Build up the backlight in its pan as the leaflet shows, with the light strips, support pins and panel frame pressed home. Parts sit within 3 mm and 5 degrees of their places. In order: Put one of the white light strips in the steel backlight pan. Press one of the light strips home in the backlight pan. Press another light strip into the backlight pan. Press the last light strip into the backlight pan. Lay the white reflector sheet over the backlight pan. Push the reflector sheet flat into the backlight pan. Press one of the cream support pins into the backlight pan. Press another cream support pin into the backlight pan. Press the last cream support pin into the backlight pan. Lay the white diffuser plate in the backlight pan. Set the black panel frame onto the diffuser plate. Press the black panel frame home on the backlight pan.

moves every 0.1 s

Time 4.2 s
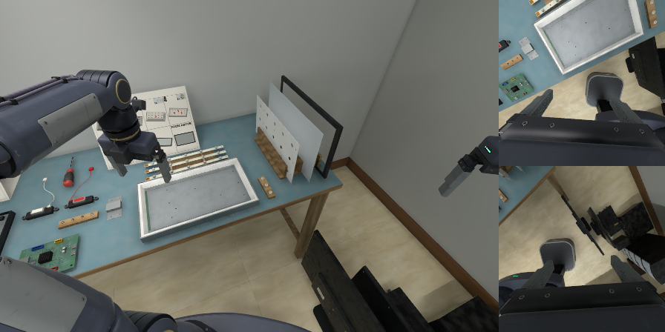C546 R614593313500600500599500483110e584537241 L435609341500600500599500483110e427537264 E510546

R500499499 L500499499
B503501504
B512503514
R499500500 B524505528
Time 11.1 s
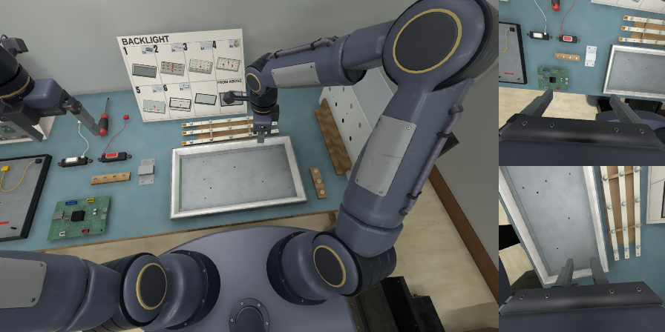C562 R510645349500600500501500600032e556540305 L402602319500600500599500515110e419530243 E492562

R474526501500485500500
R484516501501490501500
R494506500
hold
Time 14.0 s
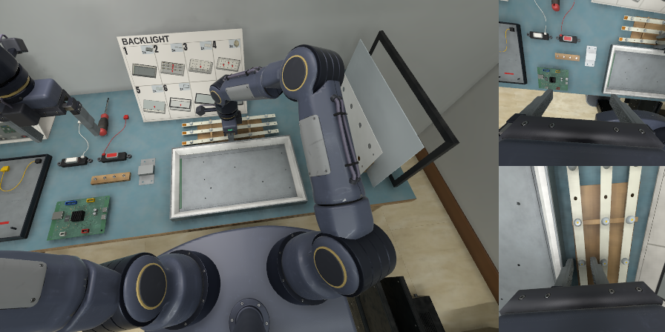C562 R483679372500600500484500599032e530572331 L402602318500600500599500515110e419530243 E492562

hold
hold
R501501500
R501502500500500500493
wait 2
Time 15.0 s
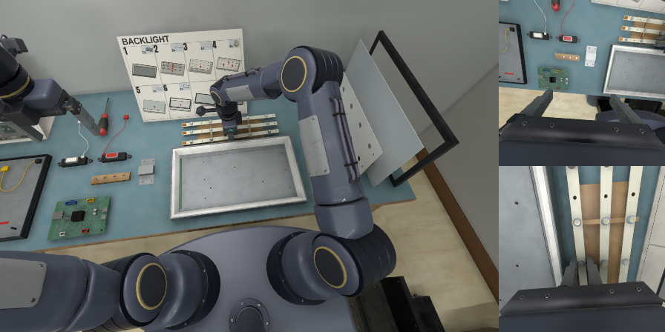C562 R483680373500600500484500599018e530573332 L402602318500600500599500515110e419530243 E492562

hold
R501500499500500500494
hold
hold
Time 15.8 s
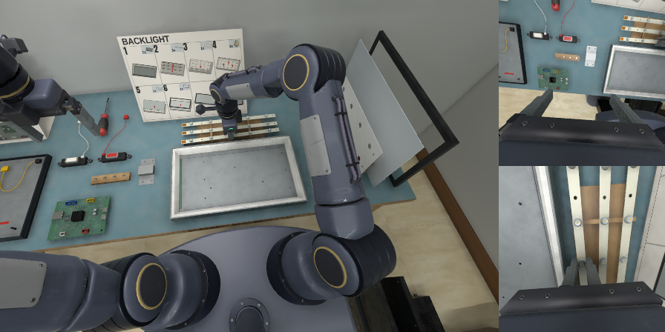C562 R483677372500600500484500599015e530572331 L402602318500600500599500515110e419530243 E492562

R501473493
R503474482
R504480471
R506490460500501500500
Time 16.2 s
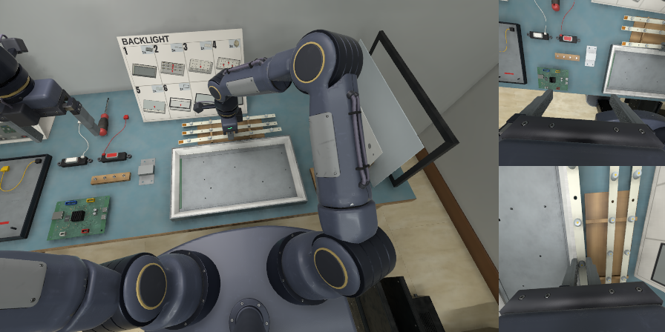C562 R484668364500600500484500599015e533563326 L402602318500600500599500515110e419530243 E492562

R507496454
R508500452
R507499451500501500500
R507499451
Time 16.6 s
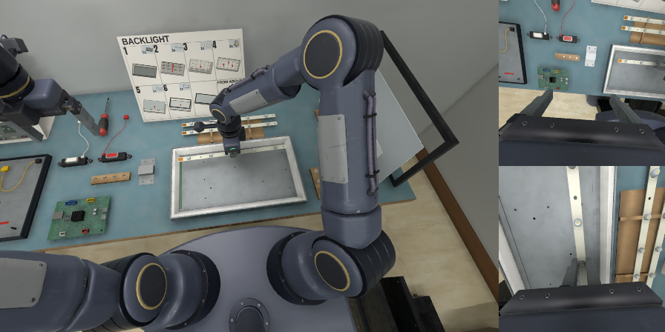C562 R487668345500600501485499599015e534553319 L402602319500600500599500515110e419530243 E492562

R507499450
R508499451
R509500454499501500500
R508504456
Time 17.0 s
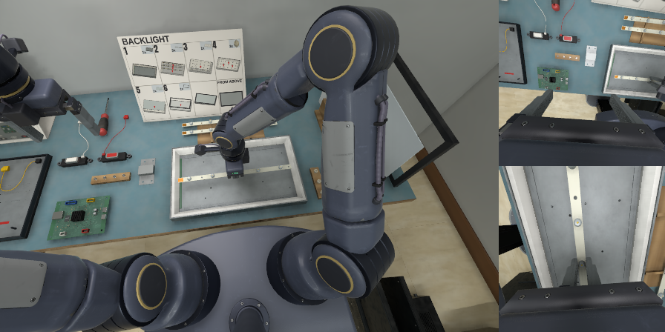C562 R490668326500600500486500599015e533546311 L402602319500600500599500515110e419530243 E492562

R507510460
R505515470500500500500
R504519481
R502518492
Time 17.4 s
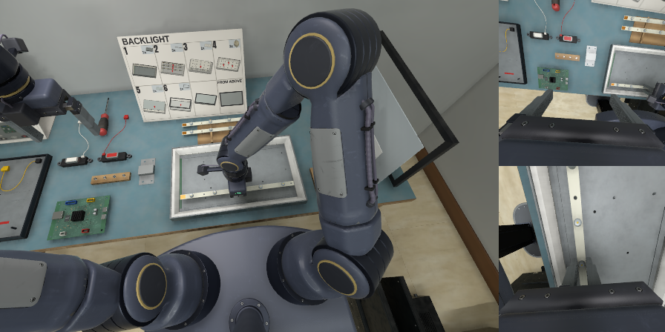C562 R492675315500600500486500599015e527545308 L402602319500600500599500515110e419530243 E492562

R501514497
R501508499
hold
hold
hold
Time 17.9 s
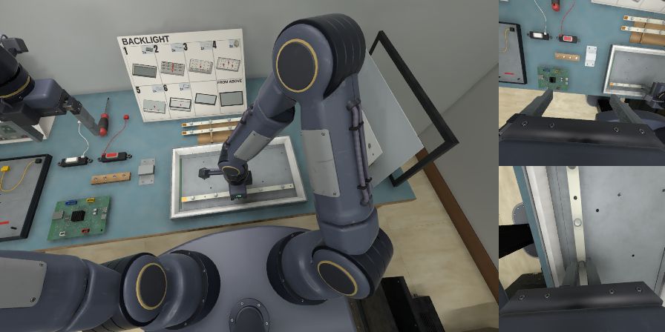C562 R492678315500600500486500599015e523547309 L402602319500600500599500515110e419530243 E492562

R500503499
R500506499
R500506499
R500504500
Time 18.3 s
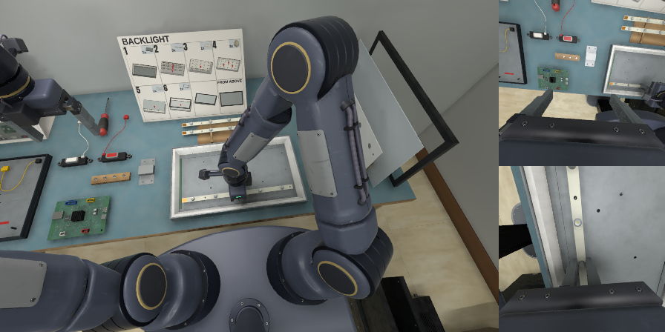C562 R492679315500600500486500599015e522548310 L402602319500600500599500515110e419530243 E492562

R500503499
R501503499
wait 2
R501502499
R501504499
hold
R501505499
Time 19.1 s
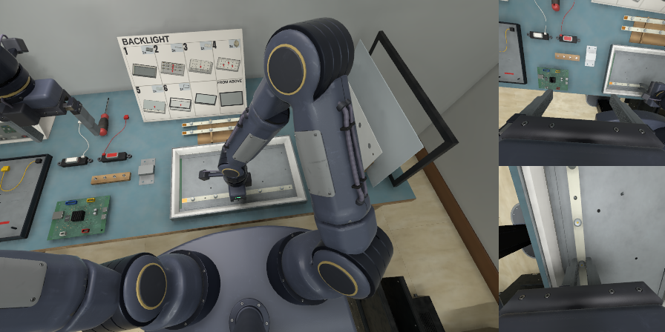C562 R491680315500600500486500599015e521549310 L402602319500600500599500515110e419530243 E492562

hold
hold
R501507499
hold
R501509499
R501510499
hold
R501511499
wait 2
R501510499
R501508499
R501507499
R501505499500500500514
R501505499500500500509
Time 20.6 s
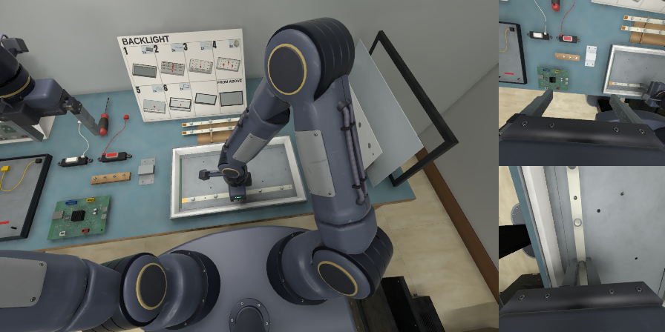C562 R491680315500600500486500599015e521549310 L402602319500600500599500515110e419530244 E492562

hold
hold
hold
hold
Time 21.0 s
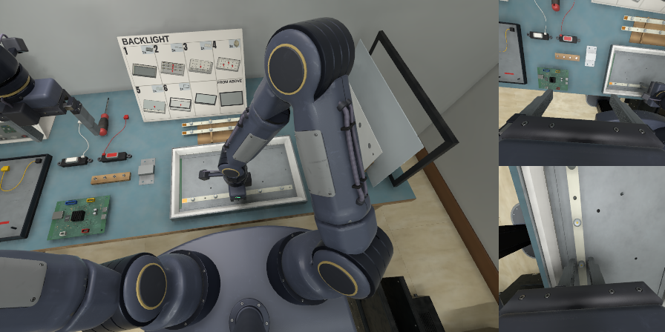C562 R491680315500600500486500599024e521549310 L402602319500600500599500515110e419530243 E492562

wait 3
R501503499
R501501499500500500497
R501500499
hold
hold
R501500499500500500497
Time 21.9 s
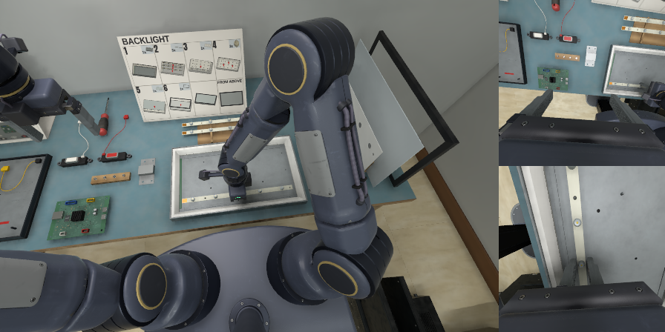C562 R491680315500600500486500599021e521549310 L402602319500600500599500515110e419530243 E492562

hold
R501500499500500500497
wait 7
R501501499
hold
hold
R501500499
hold
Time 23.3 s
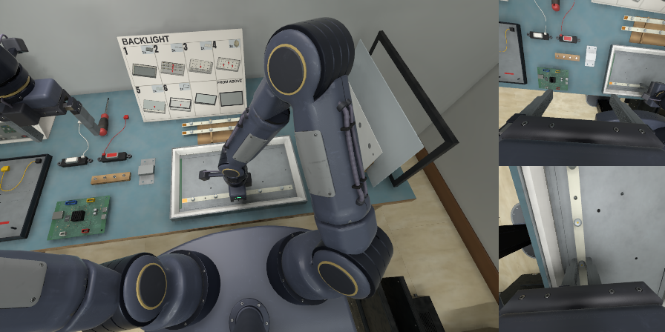C562 R492680315500600500486500599016e521549310 L402602319500600500599500515110e419530243 E492562

R501499499
R501498499
R501497499
hold
hold
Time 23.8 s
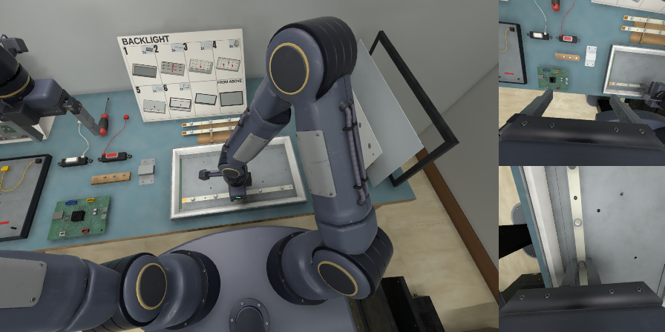C562 R492679315500600500486500599016e521548310 L402602319500600500599500515110e419530243 E492562

hold
R501496499
R501493499
R501495499
R501501500
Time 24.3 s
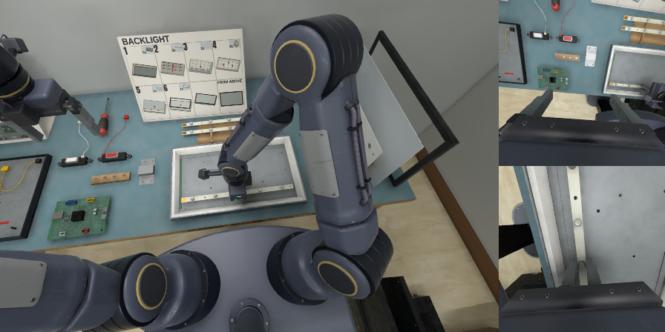C562 R492678314500600500486500599016e523547309 L402602319500600500599500515110e419530243 E492562

R501505500
R501505500
R500503499
R500503499
